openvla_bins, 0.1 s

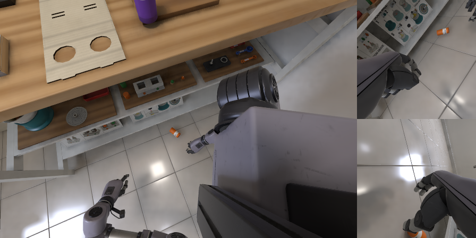R 102 191 977, -31 1 95, -61 76 -21, 72, tips 15 4 125, 24 90 125, 5 91 126, -11 40 66, -27 37 59. L -292 370 718, 0 47 88, 0 88 -47, 0, tips 33 -78 95, 26 -110 121, 5 -40 64, -11 -38 59, -27 -36 55. Base. Camera 1093, 0 -34 -94

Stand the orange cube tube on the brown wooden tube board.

122 124 132 127 128 128 191 128 128 128 128 128 128 128 128 128 128 128 128 128 128 128 128 128 128 128 128 128 0 128 128 128 128 128 128 128 128 128 128 128 128 128 128 128 128 128 128
